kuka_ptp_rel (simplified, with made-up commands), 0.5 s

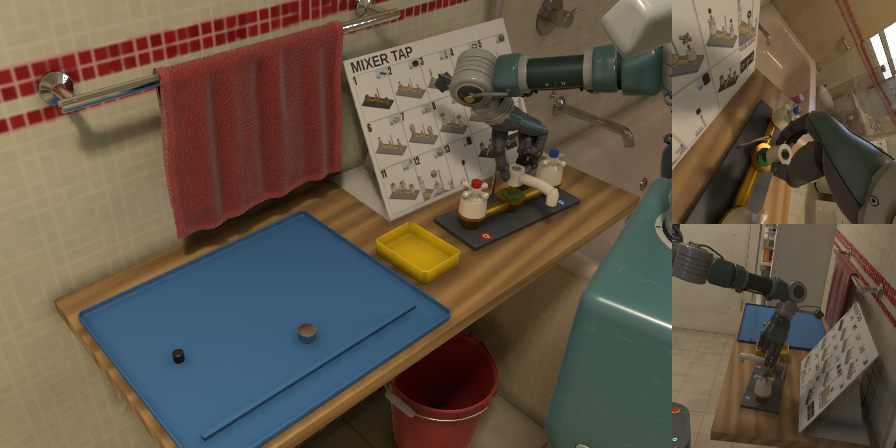R joints 117 78 -130 92 -111 106 -60, 389 -550 93, -19 6 -98, -39 -92 2, 24, tips 15 26 124, 24 64 125, 6 65 125, -10 43 56, -22 42 51. Torso joints 628. Base. Camera 49 486 698, 48 -67 -57, -81 -58 1

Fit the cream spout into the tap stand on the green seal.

PTP_REL {A1 -0.78, A2 -0.15, A3 -0.14, A4 -0.02, A5 0.09, A6 -0.77, A7 0.53}
GRIP(8.7)
